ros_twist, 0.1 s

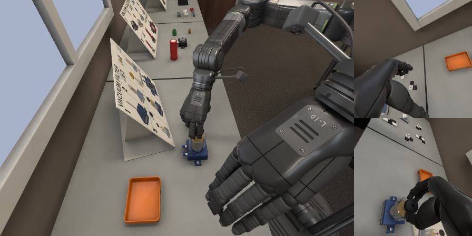R 509 -271 980, 0 0 -100, 72 69 0, 25, tips 14 27 124, 25 66 125, 6 67 125, -10 42 56, -22 42 51. L 583 -15 1200, 0 0 -100, -100 0 0, 96, tips 15 12 123, 21 -106 124, 4 -106 125, -13 -107 122, -28 -104 102. Camera 716 47 1457, -26 -62 -74, -91 42 -3

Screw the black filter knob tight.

right_twist: {linear: {x: 0.000, y: 0.004, z: 0.000}, angular: {x: 0.01, y: 0.00, z: -1.36}}
right_gripper: {position: 0.010}
right_thumb: {thumb_x: 0.000, thumb_y: 0.000, thumb_z: 0.000}
right_index: {index_x: 0.000, index_y: 0.000, index_z: 0.000}
right_middle: {middle_x: 0.000, middle_y: 0.000, middle_z: 0.000}
right_ring: {ring_x: 0.000, ring_y: 0.000, ring_z: 0.000}
right_little: {little_x: 0.000, little_y: 0.000, little_z: 0.000}
left_twist: {linear: {x: 0.000, y: 0.000, z: 0.000}, angular: {x: 0.00, y: 0.00, z: 0.00}}
left_gripper: {position: 0.096}
left_thumb: {thumb_x: 0.000, thumb_y: 0.000, thumb_z: 0.000}
left_index: {index_x: 0.000, index_y: 0.000, index_z: 0.000}
left_middle: {middle_x: 0.000, middle_y: 0.000, middle_z: 0.000}
left_ring: {ring_x: 0.000, ring_y: 0.000, ring_z: 0.000}
left_little: {little_x: 0.000, little_y: 0.000, little_z: 0.000}
